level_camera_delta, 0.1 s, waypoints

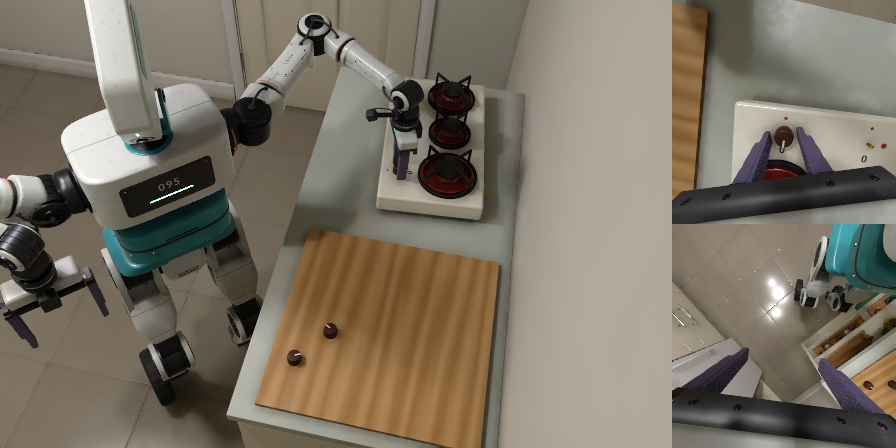R -515 1169 636, 0 100 0, 87 0 50, 128. L 175 1368 1220, 0 100 0, -13 0 99, 46. Base. Camera 1452, 0 80 60, 100 0 0

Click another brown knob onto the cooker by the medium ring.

R499500500 L499481498500499500500 B500500500
